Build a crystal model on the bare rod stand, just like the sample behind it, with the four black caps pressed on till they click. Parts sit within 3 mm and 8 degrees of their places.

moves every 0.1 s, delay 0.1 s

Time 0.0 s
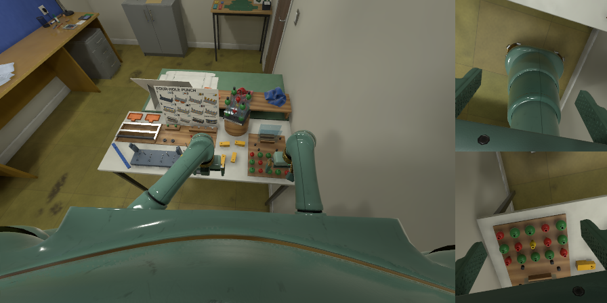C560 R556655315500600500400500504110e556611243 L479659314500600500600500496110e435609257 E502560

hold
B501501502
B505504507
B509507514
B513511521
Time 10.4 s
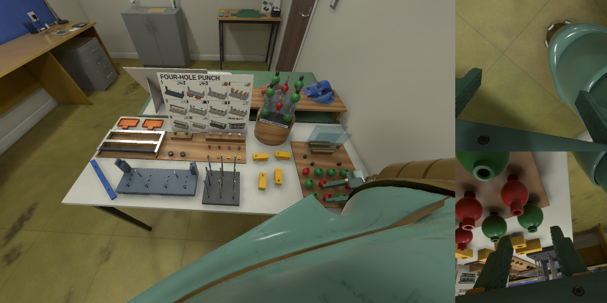C553 R587640308434575509486500401045e617571236 L420668199500600500587500550110e410571140 E470553

hold
hold
hold
hold
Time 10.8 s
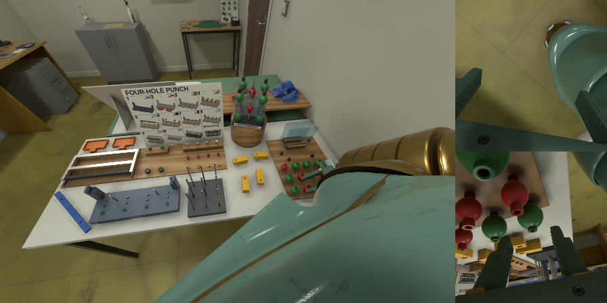C551 R575640319433575500500500400045e615572252 L425669188500600500579500561110e423572129 E462551

hold
R499500500
R490502499e495509497
R481506499e489518495
R481517499
R487526500
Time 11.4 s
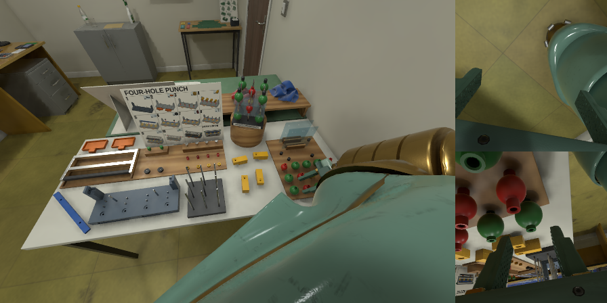C551 R571641318433574500500500400045e613575251 L426669188500600500579500561110e423572129 E462551

R494525500
R498518499
R500510499
R500504500
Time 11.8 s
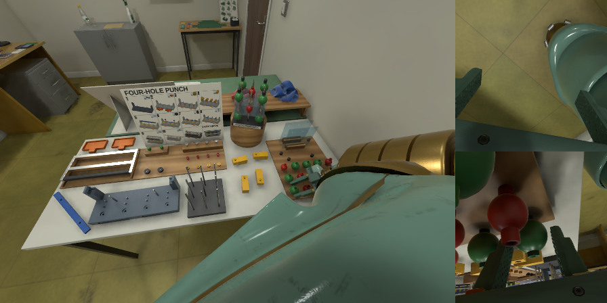C551 R568651318433574500500500400045e609582252 L426669188500600500579500561110e423572129 E462551

hold
R501500500
R501500500500500500482
hold
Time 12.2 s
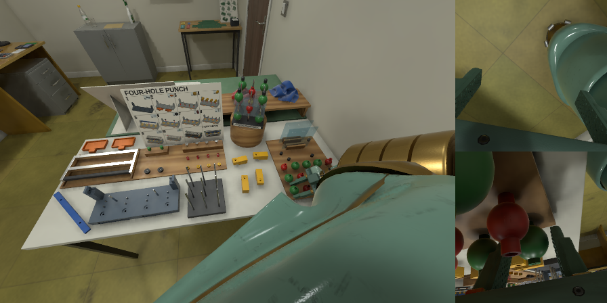C551 R568652318433574500500500400045e608582252 L426669188500600500579500561110e423572129 E462551

hold
hold
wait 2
R500486499
R499471499500499500500
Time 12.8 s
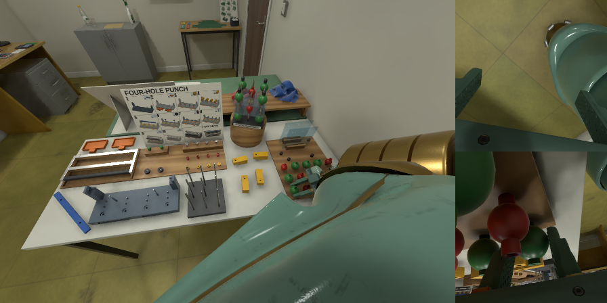C551 R568652318433574500500500400037e608582252 L426669188500600500579500561110e423572129 E462551

R492461500500496500500
R481459501500493501500e508489504
R467466501500489501500e502501513
R456475501500484501500e502504527
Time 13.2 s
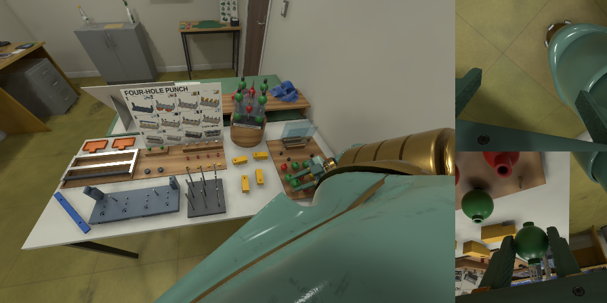C551 R562636319434575496507500400037e613576252 L426669188500600500579500561110e423572129 E462551

R451480501500482501500
R450482502500482501500
R449482502500482500500
R450481502500482500500
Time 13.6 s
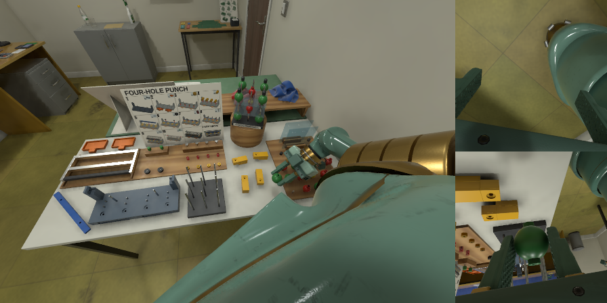C551 R541628319437575479533500405037e614577267 L426669188500600500579500561110e423572129 E462551

R451480502499482501500 L500500500
R451480501499483501500
R454480502500484501500e477493560
R457481502500485501500e473493554
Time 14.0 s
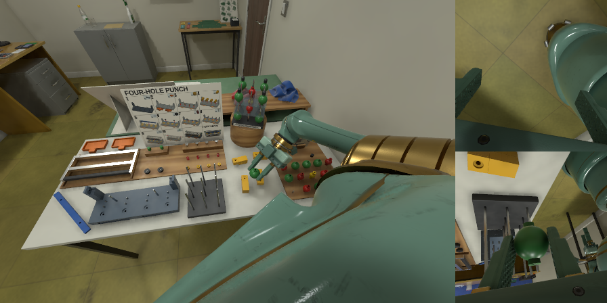C551 R520620320445574462556499417037e610574295 L426669188500600500579500561110e423572129 E462551

R459483502500485500500e466500547
R460483503501485500500e458511539
R457483503500484501500
R454482503500483501500
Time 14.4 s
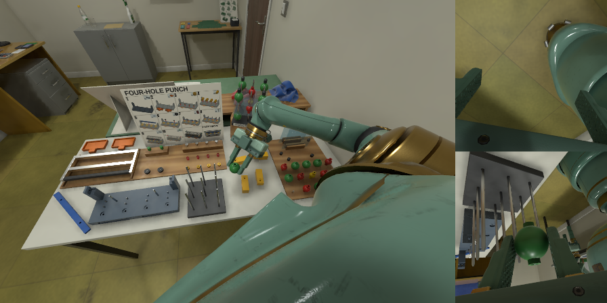C551 R503612321455575451574500433037e595574315 L426669188500600500579500561110e423572129 E462551

R452481503500483501500
R453481503501483500500
R454481503501483500500
R453480503500483501500
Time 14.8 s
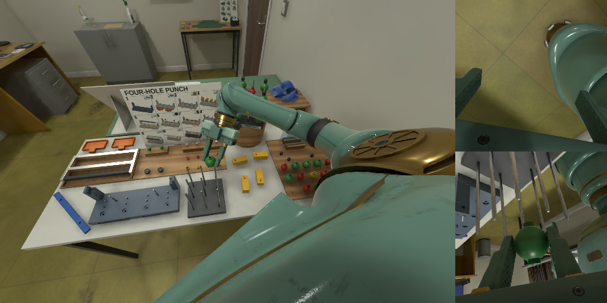C551 R483605322470574440589500454037e569579329 L426669188500600500579500561110e423572129 E462551

R456487503500484501500
R461501503501486500500
R472513502501490500500
R485519501
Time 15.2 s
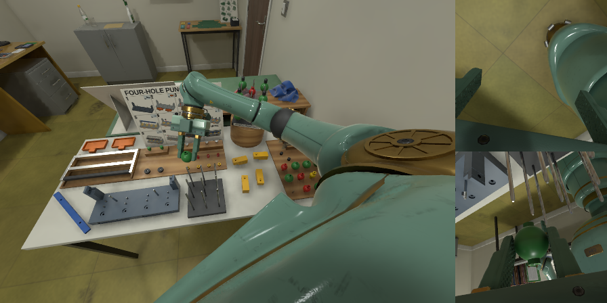C551 R465602323485574435597499476037e543575335 L426669188500600500579500561110e424572129 E462551

R496517500500499501500
R501510500
hold
hold
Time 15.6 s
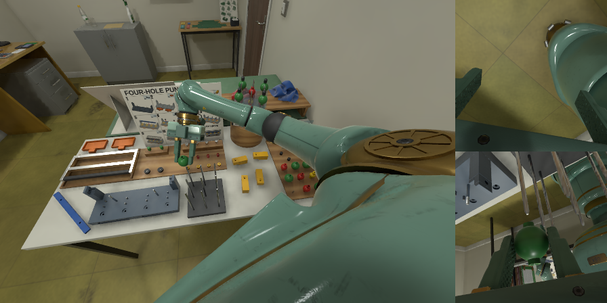C551 R463608324486574434598500479037e537577333 L426669188500600500579500561110e423572129 E462551

hold
R501501500
R501503501
R502504503
R501504502
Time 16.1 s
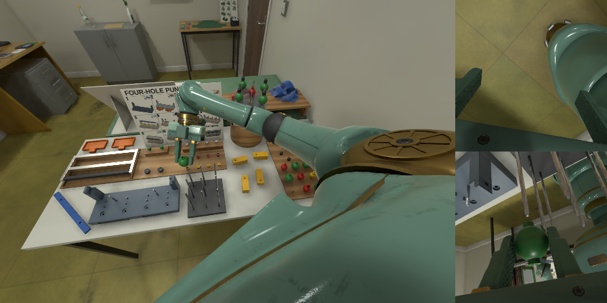C551 R463608324486574434598500479037e537577333 L426669188500600500579500561110e423572129 E462551

R501505501e499505496
R500506500
R500506499
R501505499
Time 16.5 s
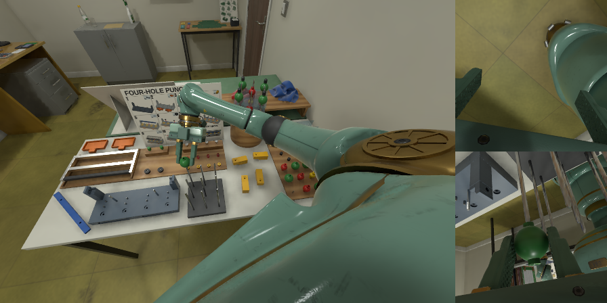C551 R463611325486574434598500479037e536579332 L426669188500600500579500561110e423572129 E462551

hold
hold
R501514502
R501528502
